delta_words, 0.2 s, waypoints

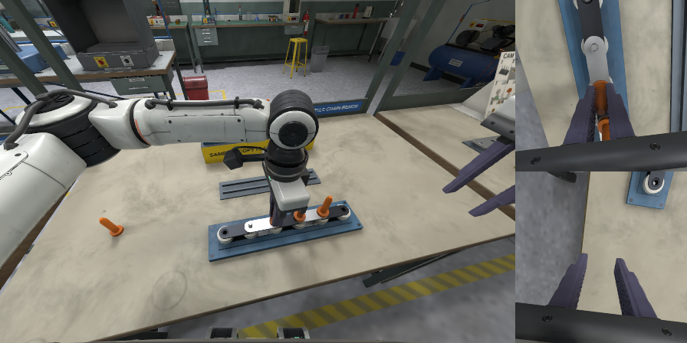R 388 264 184, 0 100 0, -20 0 98, 40. L 45 376 207, 0 100 0, -21 0 98, 15. Base. Camera 452, 0 72 69, 100 0 0

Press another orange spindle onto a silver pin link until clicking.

R right 0 L down 3 tipaway 0 open 25 B500500500
